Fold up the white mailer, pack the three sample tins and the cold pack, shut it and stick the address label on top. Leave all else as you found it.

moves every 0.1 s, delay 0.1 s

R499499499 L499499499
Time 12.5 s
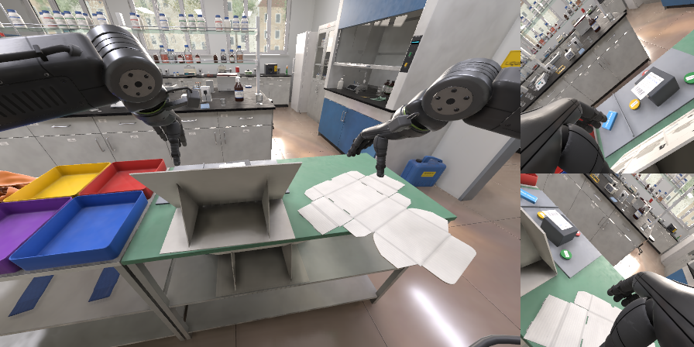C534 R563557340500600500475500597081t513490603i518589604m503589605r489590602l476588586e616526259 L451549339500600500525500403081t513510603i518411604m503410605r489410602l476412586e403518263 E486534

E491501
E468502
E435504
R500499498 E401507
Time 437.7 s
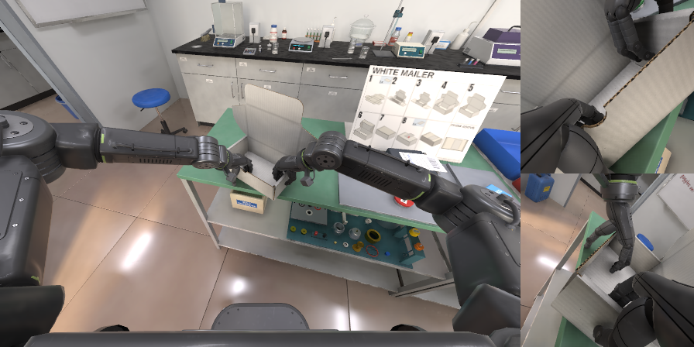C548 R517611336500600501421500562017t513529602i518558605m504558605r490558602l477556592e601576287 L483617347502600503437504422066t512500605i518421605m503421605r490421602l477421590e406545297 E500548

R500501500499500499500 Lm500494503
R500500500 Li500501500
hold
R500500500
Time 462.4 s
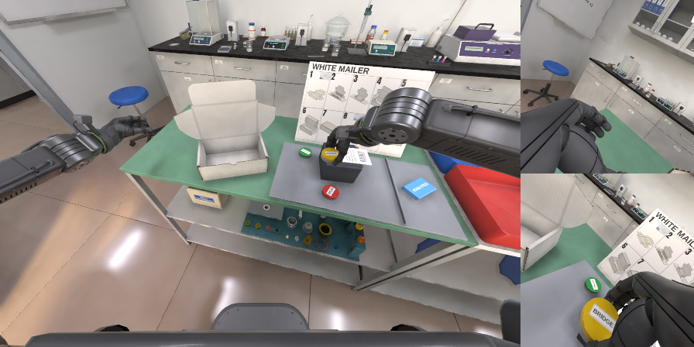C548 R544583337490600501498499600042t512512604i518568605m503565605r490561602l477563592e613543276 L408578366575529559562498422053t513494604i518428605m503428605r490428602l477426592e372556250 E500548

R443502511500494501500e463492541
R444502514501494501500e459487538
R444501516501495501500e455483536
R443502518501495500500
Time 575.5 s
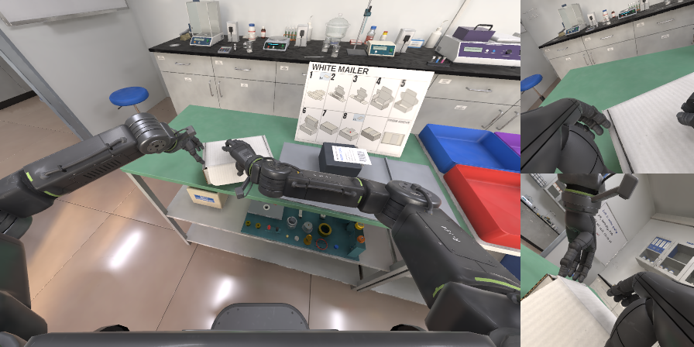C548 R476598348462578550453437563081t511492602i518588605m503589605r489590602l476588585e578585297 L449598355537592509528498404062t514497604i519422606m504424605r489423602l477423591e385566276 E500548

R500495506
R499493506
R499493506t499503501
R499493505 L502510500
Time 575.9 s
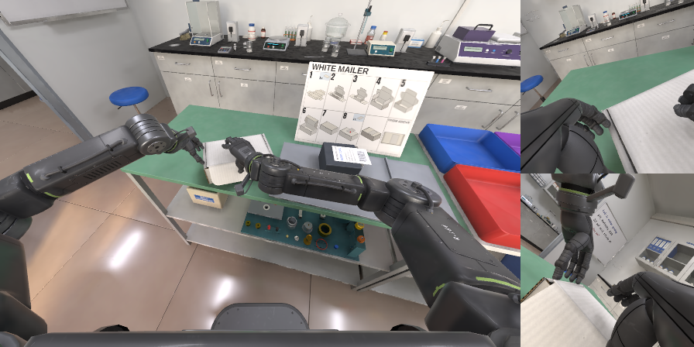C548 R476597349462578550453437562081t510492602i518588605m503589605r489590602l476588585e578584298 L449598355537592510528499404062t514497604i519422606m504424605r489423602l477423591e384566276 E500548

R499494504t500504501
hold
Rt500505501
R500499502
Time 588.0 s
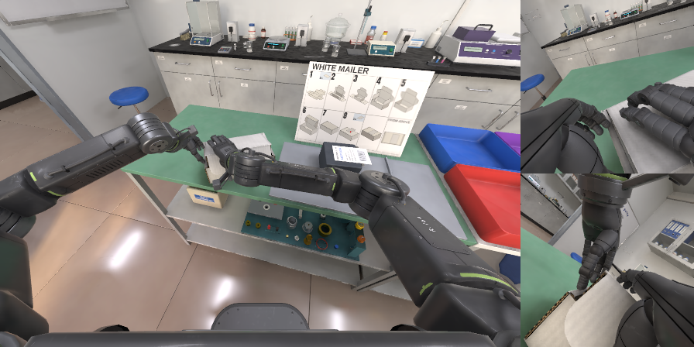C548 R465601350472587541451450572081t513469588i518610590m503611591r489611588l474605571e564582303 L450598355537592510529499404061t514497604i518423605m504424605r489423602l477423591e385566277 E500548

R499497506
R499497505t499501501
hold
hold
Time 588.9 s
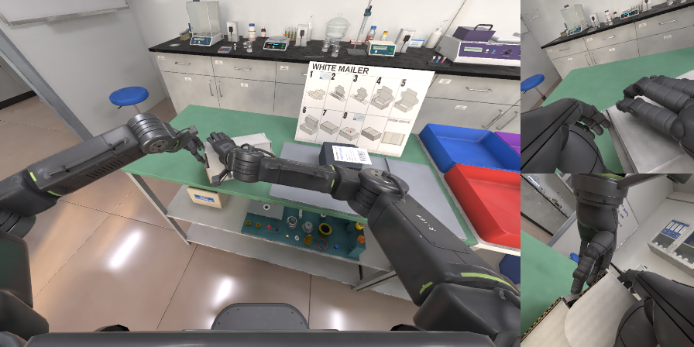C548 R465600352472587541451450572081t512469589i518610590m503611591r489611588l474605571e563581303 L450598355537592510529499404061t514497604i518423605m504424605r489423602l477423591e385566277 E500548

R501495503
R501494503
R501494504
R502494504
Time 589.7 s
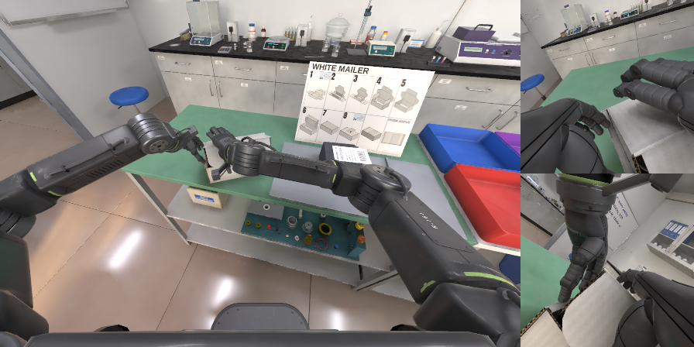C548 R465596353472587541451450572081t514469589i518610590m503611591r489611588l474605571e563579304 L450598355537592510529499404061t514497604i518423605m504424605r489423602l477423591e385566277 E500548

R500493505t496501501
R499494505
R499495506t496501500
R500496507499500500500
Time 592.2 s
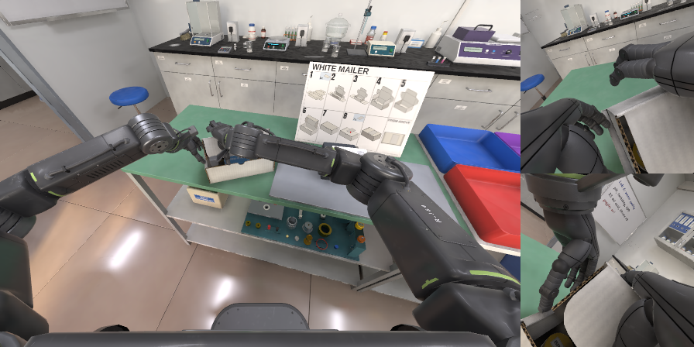C548 R465593357476591534448458575081t514474593i518605593m504608593r489603594l476600576e561572306 L450598355537592510529499404061t514497604i518423605m504424605r489423602l477423591e386566277 E500548

R504502498497500498500t498503501i500498501m500498501r500498501l500499501
R505502498t499503502i500498502m500498502r500498501l500499501
R505502498498499498500r500498501
R504502498i500499501m500499501l500499501
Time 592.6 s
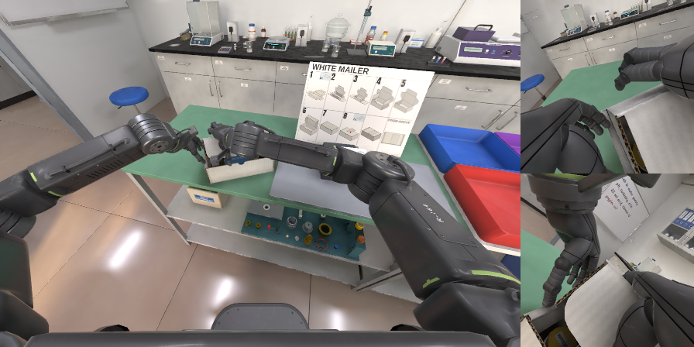C548 R466593356477592532448461576081t514476595i518603595m504606594r489602595l476599577e561572306 L450598355537592510529499404061t514497604i518423605m504424605r489423602l477423591e386566277 E500548

R503502498498500499500t498503502i500498501m500498501r500499501l500498501
R503502497497500498500t498503502i500497502m500497502r500498502l500498502
R503502498496500498500t499503502r500498502
R503502498496500498500t499503501i500498501m500498501r500498502l500498502
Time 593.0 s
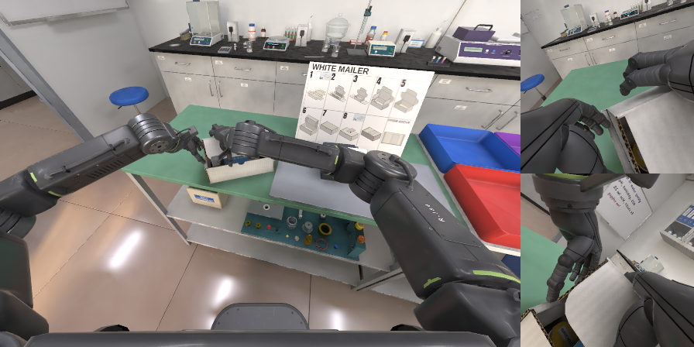C548 R467593355480593529447464577081t514479597i518600597m504603596r489600597l476597579e562571306 L450598355537592510529499404061t514497604i518423605m504424605r489423602l477423591e385566277 E500548

R502503499497500498500t499504501i500498501m500498501r500498501
R502502500497500498500t499503501i500498501m500498501r500498501l500498502
R502502500t499503501i500498501r500498501
Rt499502501i500498501m500498501r500498501l500498501
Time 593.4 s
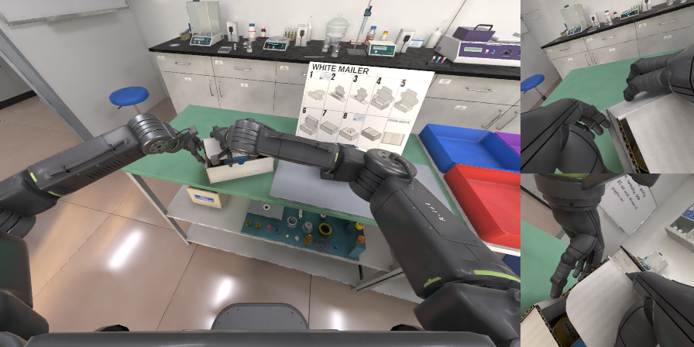C548 R468594354482595526446468578081t514482598i518599598m504601597r490597598l476594581e562570307 L450598355537592510529499404061t514497604i518423605m504424605r489423602l477423591e385566277 E500548

Rt499502501
R501501501i500497502m500499501
Rm500499501r500499501
Rt499502501i500496502m500499501l500499501
Ri500496502m500498501r500498501
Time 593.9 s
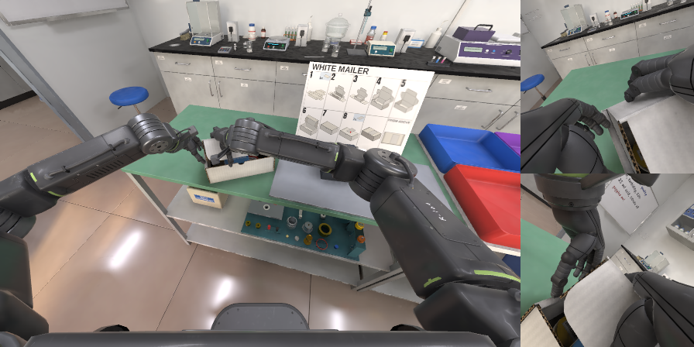C548 R468594354482595526446468578081t514484599i518598599m504599599r490595600l476592582e562570307 L450598355537592510529499404061t514497604i518423605m504424605r489423602l477423591e385566277 E500548

Rt499502501
Rt499502501i500496502m500499501l500499501
R500500501501500501500i500495502m500499501r500499501l500499501
R500500502502500502500t500502501r500499501
R500499502503500502500i500495503m500499501r500498501l500498501
R500499501503500502500t501502501m500499501
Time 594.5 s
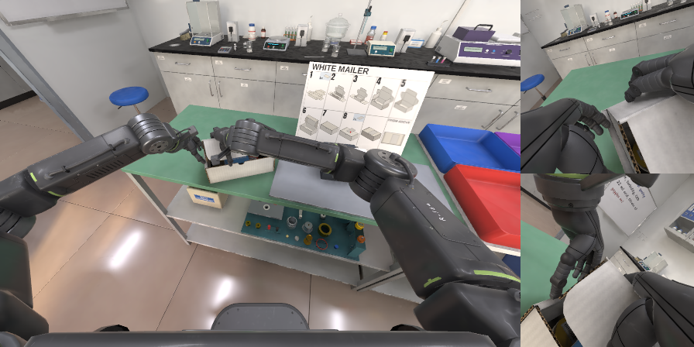C548 R467594354481594527447467578081t513485600i518596599m504597600r490593601l476591584e562570307 L450598355537592510529499404061t514497604i518423605m504424605r489423602l477423591e385566277 E500548

R500498501503500502500t501503501i500496502m500498501l500499501
R500499502503500503500t501503502i500496502m500498501r500498501l500499501
R500499502503500503500t500503501m500498501
R499499502503500502500t500504501i500497501l500498501
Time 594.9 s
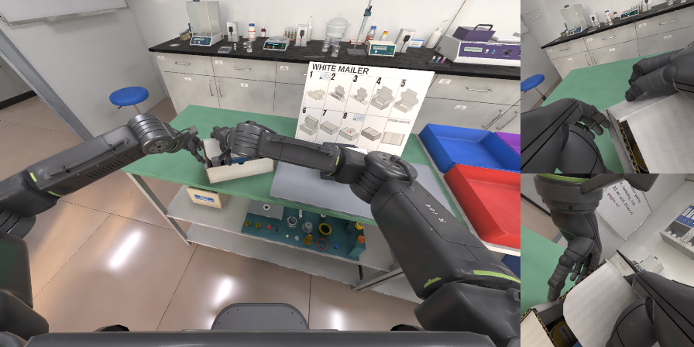C548 R467593355478593531447462576081t513486601i518594601m504595601r490591601l477589585e562572306 L450598355537592510529499404061t514497604i518423605m504424605r489423602l477423591e385566277 E500548

Rt501505502m500498501r500499500
Ri499498501
R500500501
Rt501504501i500498501r500499500l500500501
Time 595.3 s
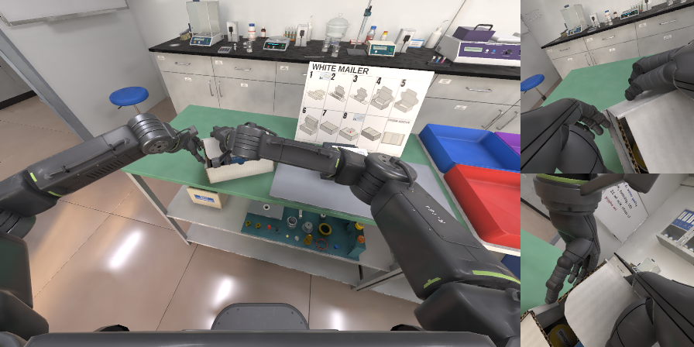C548 R467593355477592533448460575081t513488602i517592602m504593602r490590602l477588585e563572306 L450598355537592510529499404061t514497604i518423605m504424605r489423602l477423591e385566277 E500548

Rt501504501i500497501m500499501r500498500l500499501
Ri500496501m500498501
Rt500503501
hold
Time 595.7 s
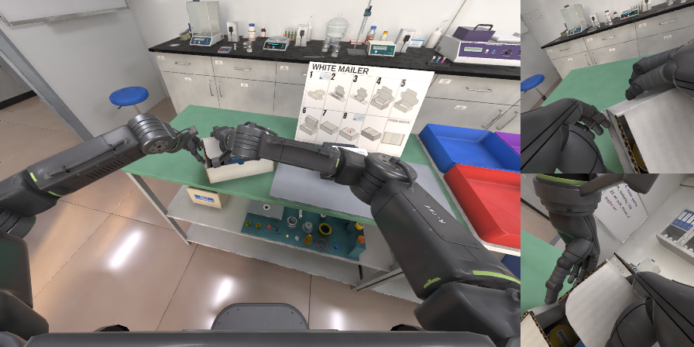C548 R467593355477592533448460575081t513490602i517592602m504592603r490588602l477587586e563572306 L450598355537592510529499404061t514497604i518423605m504424605r489423602l477423591e385566277 E500548

hold
Ri500496502
Rt501504501
R500501501499500499500t501505501i500494502m500499500
R500502501498500498500t501507502m500498501r500499500l500499501
R499503502497501498500t501507502i500493503
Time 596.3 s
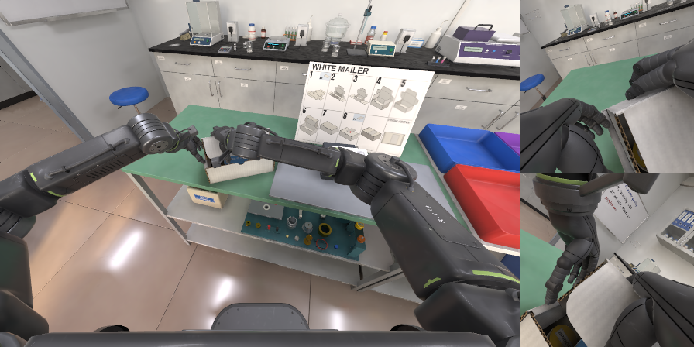C548 R467593355477592532448460575081t513492603i517592603m504591604r490588602l477587587e562572306 L450598355537592510529499404061t514497604i518423605m504424605r489423602l477423591e385566277 E500548

R499503502496501497500t501508502i501492503m500498501
R499504502495501497500i501491503m500497501
R500504502495500497500t500508502
R500505502495500497500i501491503
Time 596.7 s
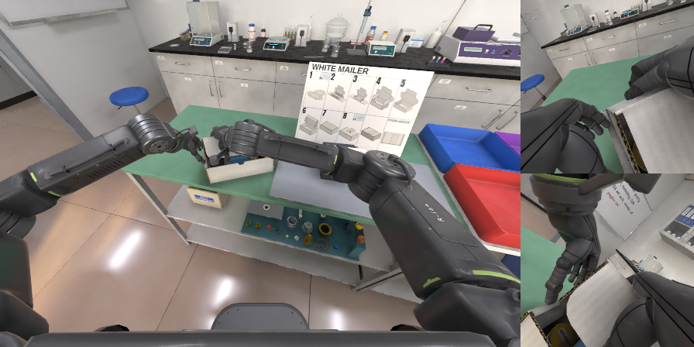C548 R467593355480593530448464577081t514493604i517592603m504591604r490587602l477586587e561571307 L450598356537592510529499404061t514497604i518422605m504424605r489423602l477423591e385566277 E500548

R500506502495500496500m500496501
R500507502494500496500t499506501
R500507502494500496500t499510502i501486504m500491502r500495500l500496502
R500508502494500496500r500494500
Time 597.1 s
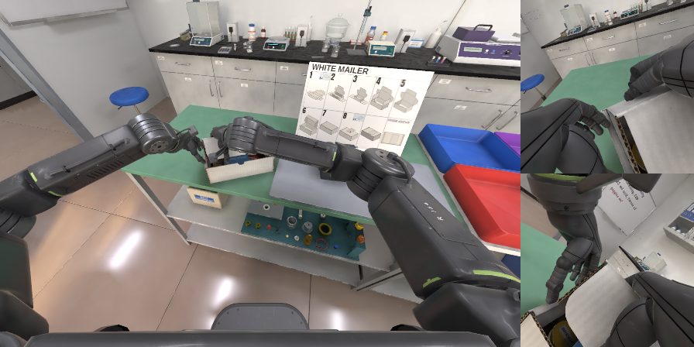C548 R467593355482595527447467578081t514494604i517593603m503591604r490587602l477586587e560570307 L450598356537592510529499404061t514497604i518422605m504424605r489423602l477423591e385566277 E500548

R500508502494500496500m500490502r500497501
R501509502493500496500r500496501
R501508502494500496500t498510502i501489503m500494502r500497501
Rt498505501i500495501m500498500r500499500l500498501 L503512500
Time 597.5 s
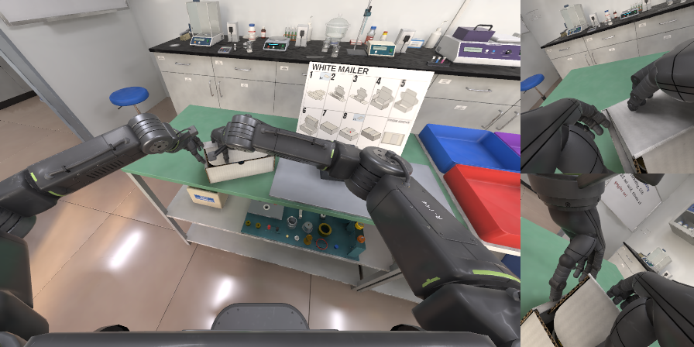C548 R467594355484596522446473580074t514497605i518584605m504583606r490583602l477582589e559569307 L450598356537592510529499404061t514497604i518422605m504424605r489423602l477423591e385566277 E500548

R502504502497500498500
Rl500498501
hold
Rr500499500
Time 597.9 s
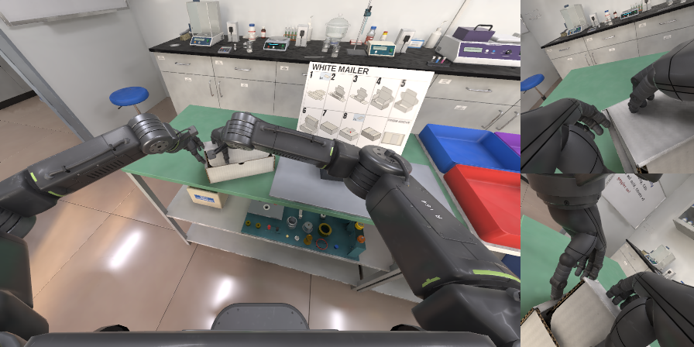C548 R467594355485597520446475580074t515497605i518584605m504583605r490582602l477580590e558569308 L450598355537592510529499404061t514497604i519422605m504424605r489423602l477423591e385566277 E500548

Rt498503500i500497500m500500501
Rt498502500
R501503502t498501500
Ri499498501
Rt497501501m500500499
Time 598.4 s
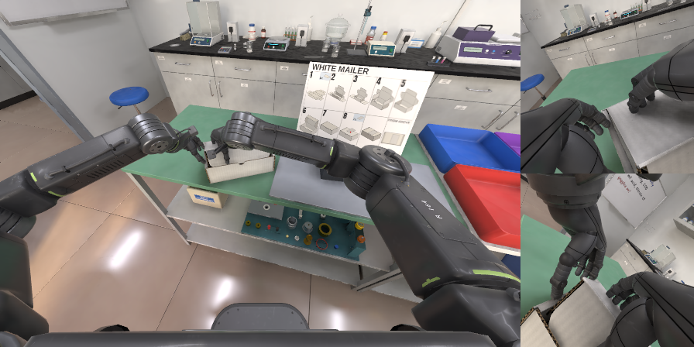C548 R467595355486597520446475580077t515495605i518584605m504584606r490581602l477580590e558569308 L450598355537592510529499404061t514497604i519422605m504424605r489423602l477423591e385566277 E500548

hold
Rt498502500
R502503501t499501500i500499500
R503503500499500499500t501500500i500501500m500500501
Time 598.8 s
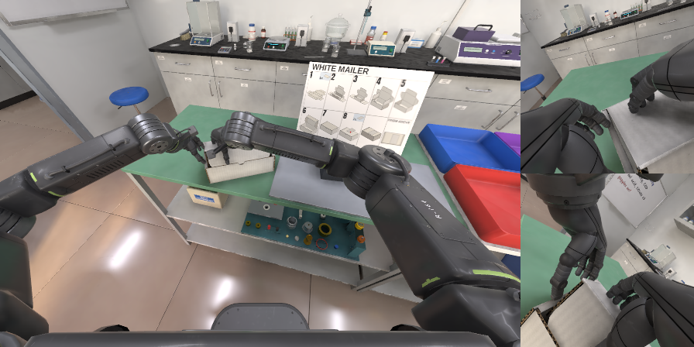C548 R467595355486597520446476580078t515493604i518585605m504584605r490581602l477580590e558569307 L450598355537592510529499404061t514497604i519422605m504424605r489423602l477423591e385566277 E500548

R503503498t500499500m500501501r500501500l500501500
R504503496499500498500t500498500i500502500m500502501r500502500l500502499e503496501
R504503495r500503500
R505503495
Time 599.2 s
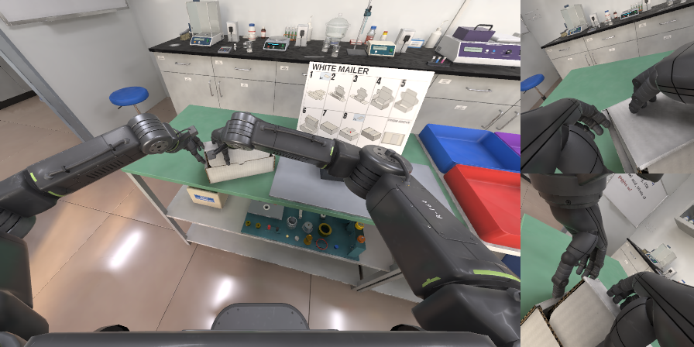C548 R467594354487597520445476580081t515492604i518589604m504587606r490583602l477580590e559567308 L450598355537592510529499404061t514497604i519423605m504424605r489423602l477423591e385566277 E500548

R505503495t500499500
R506504495498499499500i500496502
R507504494m500495501
R507503494i500494502m500494501
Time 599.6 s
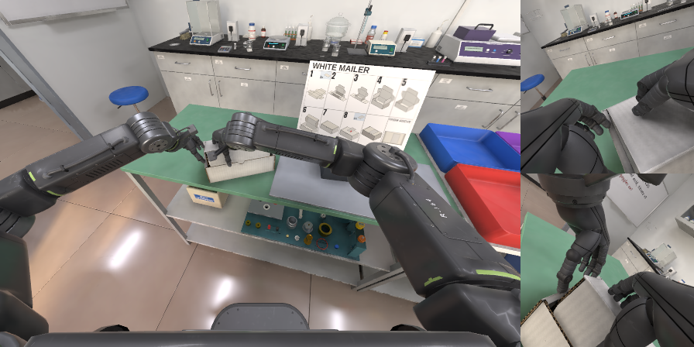C548 R469594352487597519445477580081t515491604i518590604m504590605r490585602l477580590e561567307 L450598355537592510529499404062t514497604i519423605m504424605r489423602l477423591e385566277 E500548

R506503495
R506503495i500495502m500494501
R506503496
R507503496499500499500i500496501m500495500
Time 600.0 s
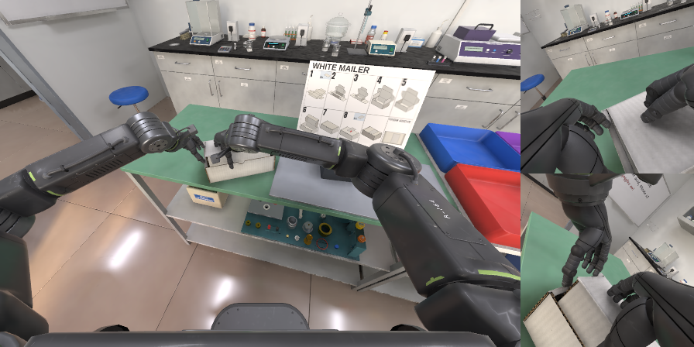C548 R470595350488597518444478580081t515491604i518588605m504588606r490585602l477580590e563568307 L450598355537592510529499404061t514497604i519423605m504424605r489423602l477423591e385566277 E500548

R507503496
R507503495
R506503496
R506503496i500501499m500499500
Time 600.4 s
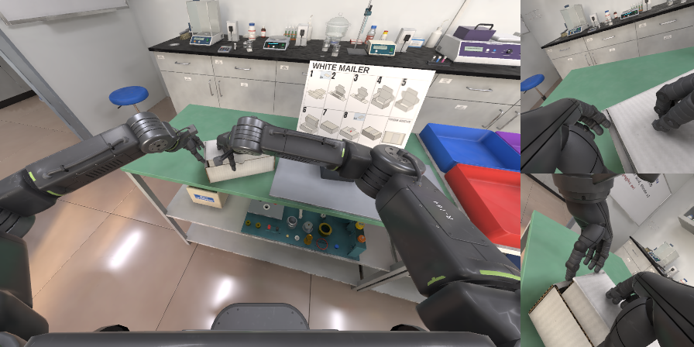C548 R472596349488598518444478580081t515491604i518584606m504584606r490585602l477580590e564568307 L450598355537592510529499404061t514497604i519423605m504424605r489423602l477423591e385566277 E500548

R506503496498501499500i500502499
R506503496i500503499m500500501
R506503496m500500501
R507503496i500503498
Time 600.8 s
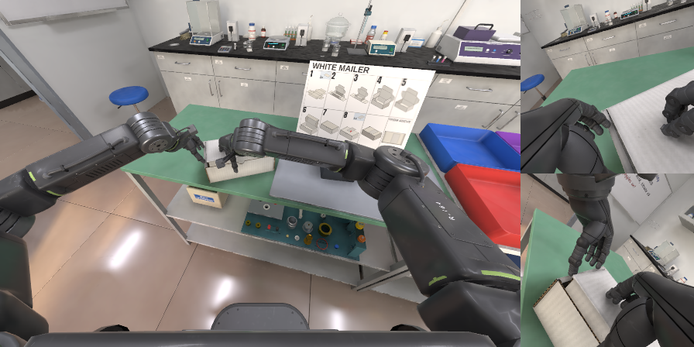C548 R474596347489598517445480581081t515491604i518585606m504585606r490585602l477580590e566568306 L450598355537592510529499404061t514497604i519423605m504424605r489423602l477423591e385566277 E500548

R507503496i500503498m500498500
R507503496i500503498
R507503496499500499500i500503498
R507503496i500504498
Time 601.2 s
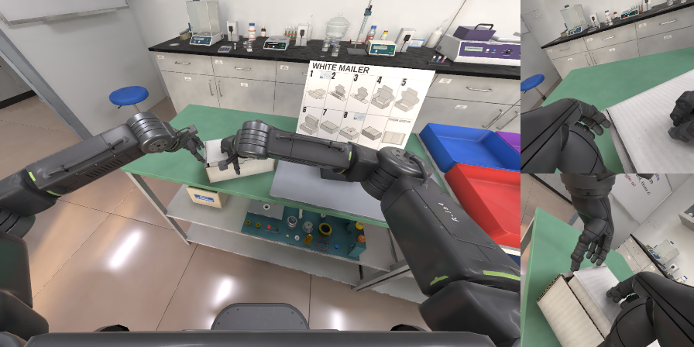C548 R476597346489598517445480581081t515491604i518586605m504588606r490585602l477580590e568569306 L450598355537592510529499404061t514497604i519423605m504424605r489423602l477423591e385566277 E500548

R507503496498500499500i500505497
R507503496i500505497m500496501
R507504496i500505497
R507504496i500505497m499493501
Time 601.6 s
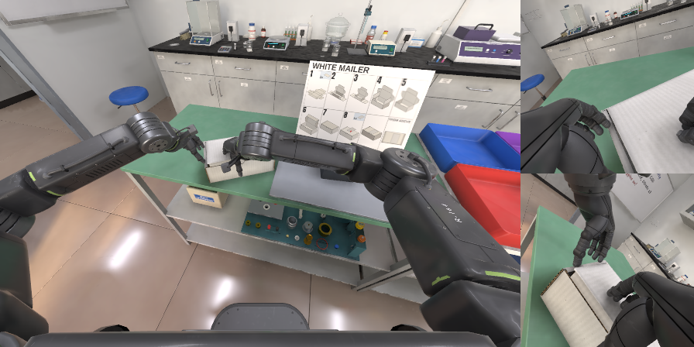C548 R477597344490598516445481581081t515491604i518588604m504590605r490585602l477580590e569569305 L450598355537592510529499404061t514497604i519423605m504424605r489423602l477423591e385566277 E500548

R508505497498500499500i500503498m499492501
R507504497i500499500m499491501
R507504498m500492501
R507503498498500499500m500492501
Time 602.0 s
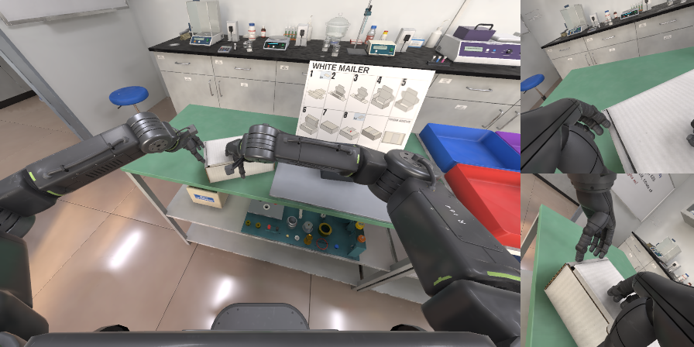C548 R480598343490598515444482581081t515491604i517587605m503588605r490585602l477580590e572569305 L450598355537592510529499404061t514497604i519423605m504424605r489423602l477423591e385566277 E500548

R507503499i500502500
R506503499m500494501
hold
R503502500m500496501
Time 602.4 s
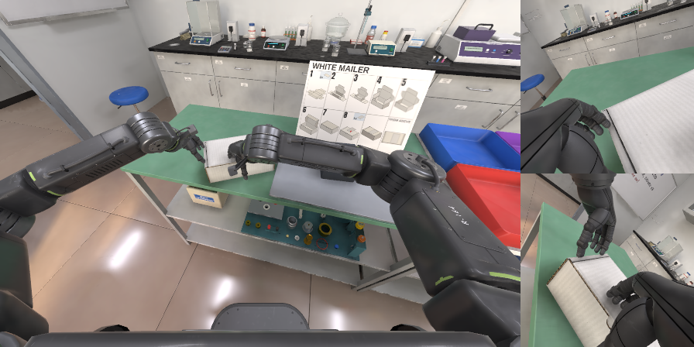C548 R482599342491599514444483581081t515491604i517587605m504583606r490585602l477580590e573570304 L450598355537592510529499404061t514497604i519423605m504424605r489423602l477423591e385566277 E500548

Rm500498500
hold
Rm499499500
hold
Rm499500500
R501502501
Rm499501500
R501503501
Rm500502500
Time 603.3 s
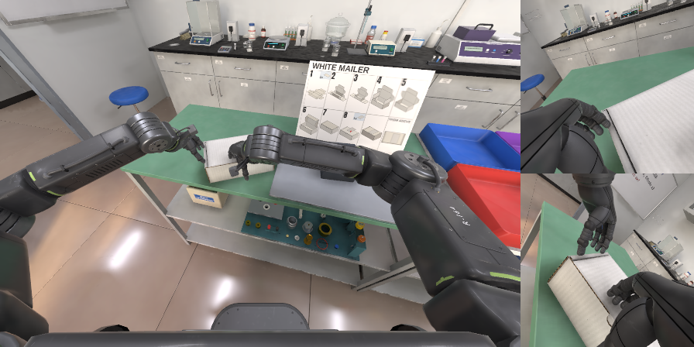C548 R482599342491599514444483581081t515491604i517588605m503584606r490585602l477580590e573570304 L450598355537592510529499404061t514497604i519423605m504424605r489423602l477423591e385566277 E500548

Rm500502500
Rm500502500
Rm500503500
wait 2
R500493501
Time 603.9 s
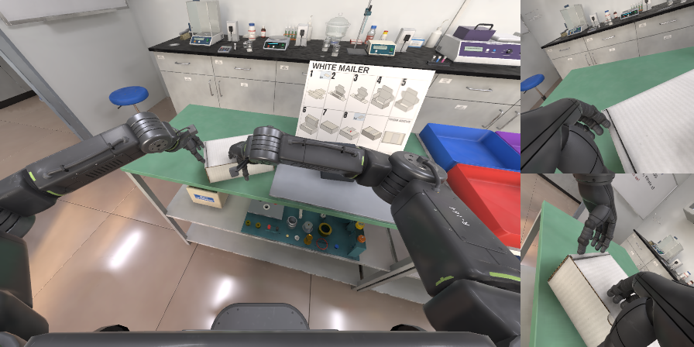C548 R482600342491599514444484581081t515491604i517588605m503587606r490585602l477580590e573570304 L450598355537592510529499404061t514497604i519423605m504424605r489423602l477423591e385566277 E500548

R501485501t498501500i500497501m500499500r500501500l499504498
R506477501504499502500t498503501m500498500
R514473502509498504500t498505501i500495501m500496500r500498500l500502499
R526475504512497506500
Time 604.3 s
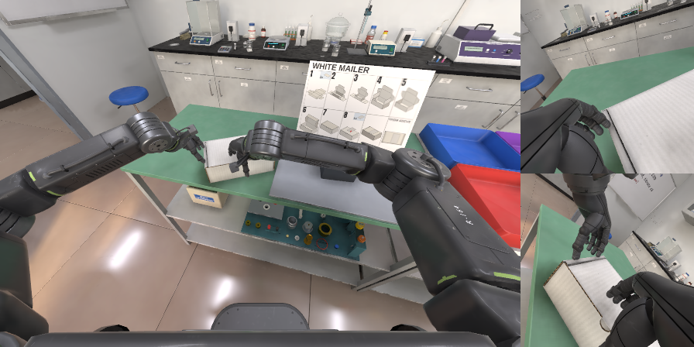C548 R483595342490598516444481581080t513493604i517585605m503586606r490585602l477582589e574568304 L450598355537592510529499404062t514497604i519423605m504424605r489423602l477423591e385566277 E500548

R536478506512497507500t500510502i500496501m500499500r500496500l500499500
R542483508512497507500t500501500i500500499m500499500r500498500
R545487508512497507500t500502499i500497499m500496499r500496500l499498501
R545488506512497507500l499500500e547501470
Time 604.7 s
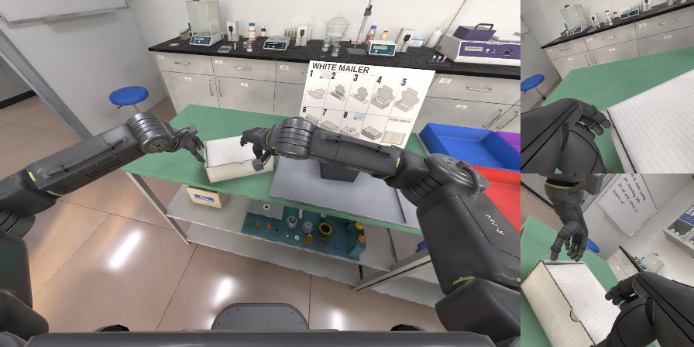C548 R494587345482594529443466575071t513499605i517581606m503583606r490581602l478579590e586568300 L450598355537592510529499404062t514497604i519423605m504424605r489423602l477423591e385566277 E500548

R544489504512497507500t500502499i500496500m500496500r500496500l499500500
R544487502512496507500t500503500
R545487501512496507500t500515500i500491500m500495500r500498500l499500500
R546488499512496507500t500503500i500499500m500499500l500501500
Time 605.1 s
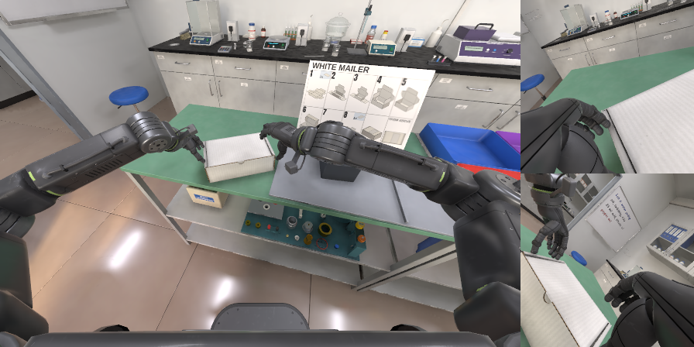C548 R510582346472586543444449566060t513504605i517575605m503578605r490577602l477577591e605568286 L450597355537592510529499404062t514497604i519423605m504424605r489423602l477423591e385566277 E500548

R547489498512496507500t500512500i500494500m500496500r500498500l499500500
R546490498512496507500t500496500i500502500m500498500l500501500
R545491498512496506500t500497500i501500500m500497500r500498500l500499500
R545494498512496506500i500501500
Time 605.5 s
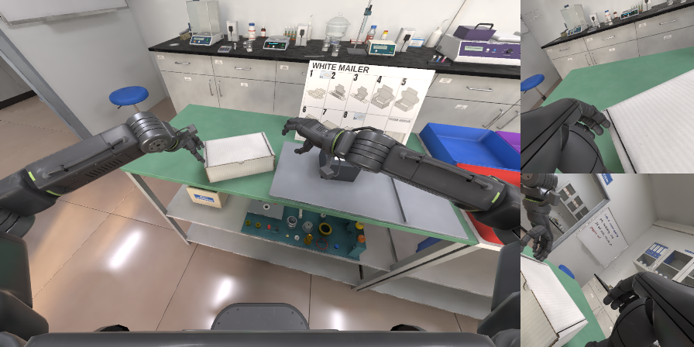C548 R525577346463577553446436555054t513507605i518573605m503574605r490575602l477577591e617567271 L449597355537592510529499404061t514497604i518423605m504424605r489423602l477423591e385566277 E500548

R545496498512496506500t500499500i500499500m500498500r500498500l500498501
R545498498511495506500t500505500i500498500m500499500
R544500498510494505500t500501500m500498500r500498500
R544500499508494503500t500507500i500496500m500497500
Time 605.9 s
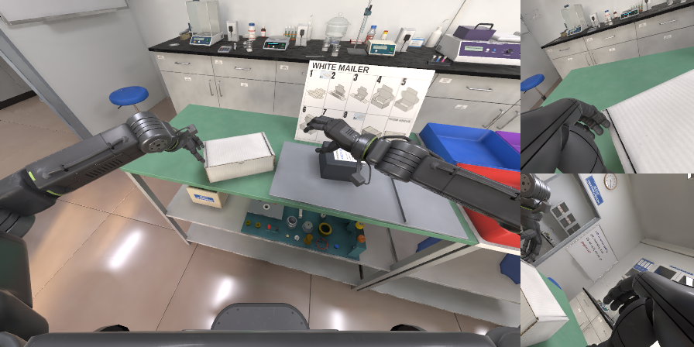C548 R539576345455566560448426543051t513509605i518572605m504573605r490573602l477574592e624564257 L449597355537592510529499404061t514497604i518422605m504424605r489423602l477423591e385566277 E500548

R546500500507494501500t500499500i500499500m500498500r500498500l500499500
R548500500507494500500
R548501500506493500500t500498500i500499500m500499500r500498500
R547503499506493500500i500499500
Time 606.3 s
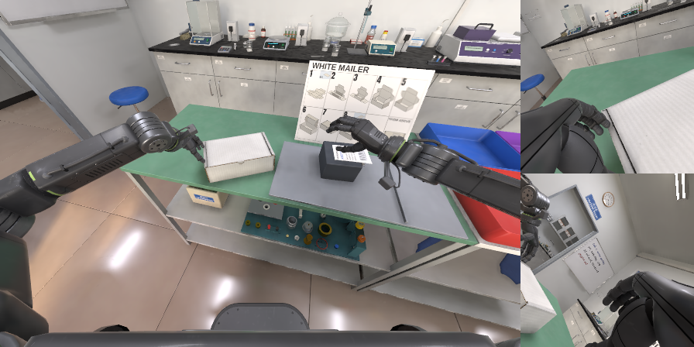C548 R555575345450560562446422532049t513508605i518570605m504570605r490571602l477573592e627556249 L449597355537592510529499404061t514497604i518422605m504424605r489423602l477423591e385566277 E500548

R545502499505492500500t500501500m500499500r500498500l500498500
R545502500505493499500t500506500i500497500m500498500
R545503501505493499500t500501500i500499500l500499500
R545505502505494499500t500505500i500497500m500498500l500499500
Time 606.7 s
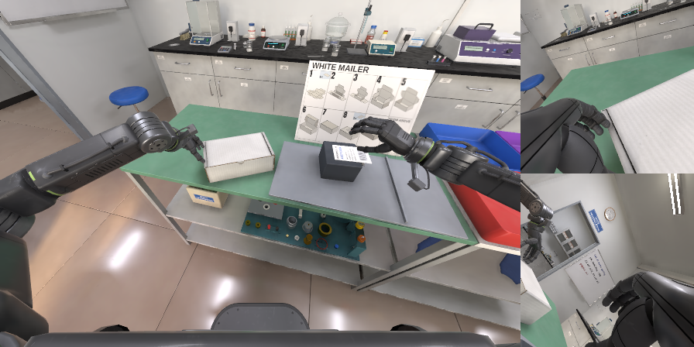C548 R570575345445556562443421522044t513512605i518568605m504569605r490569602l477571592e627556245 L449597355537592510529499404061t514497604i518422605m504424605r489423602l477423591e385566277 E500548

R544507502505494499500t500500499i500499500m500499500r500498500l500498500
R543510502504495499500
R542514503504495499500t500499500m500499500
R540519504503496499500
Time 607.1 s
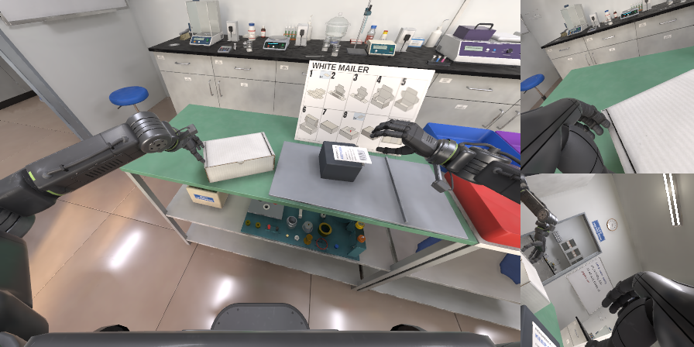C548 R583578345442554561441420515043t513512604i518567605m504568605r490568602l477569592e627556245 L449597355537592510529499404061t514497604i518422605m504424605r489423602l477423591e385566277 E500548

R536523505502497499500
R528524505
R520521505
R510514504500500500500
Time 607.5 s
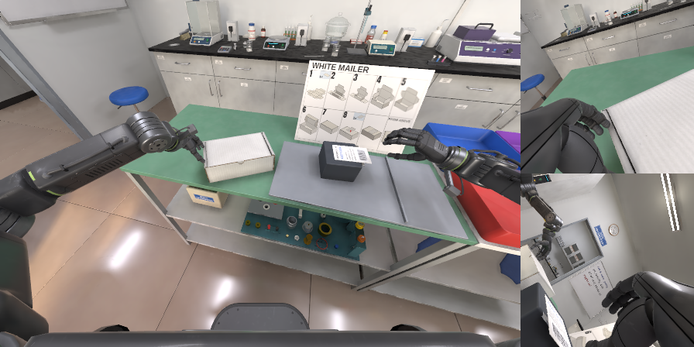C548 R595585346440553560440420510043t513512605i518567605m504567605r490568602l477569592e626558251 L449597355537592510529499404061t514497604i518422605m504424605r489423602l477423591e385566277 E500548

hold
hold
hold
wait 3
R499501502
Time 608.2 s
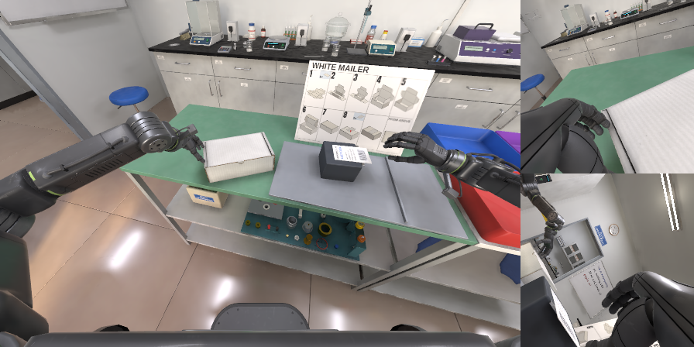C548 R596587346440553560440420510043t513512605i518567605m504567605r490568602l477569592e625559252 L449597355537592510529499404061t514497604i518422605m504424605r489423602l477423591e385566277 E500548

R498501502
hold
R499500501
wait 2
R499503502
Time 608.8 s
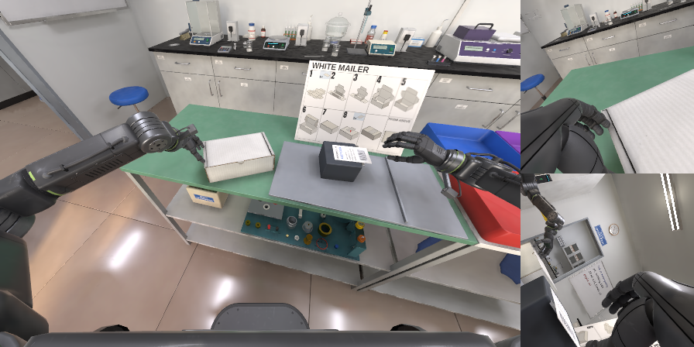C548 R596587347440553560440420510043t513512605i518567605m504567605r490568602l477569592e625559252 L449597355537592510529499404061t514497604i518422605m504424605r489423602l477423591e385566277 E500548

R498507502t500501500i500499500r500499500l500499500
R496512503m500499500
R495516504r500498500
R492517505501500500500t500506499i500497499m500498499l500499500
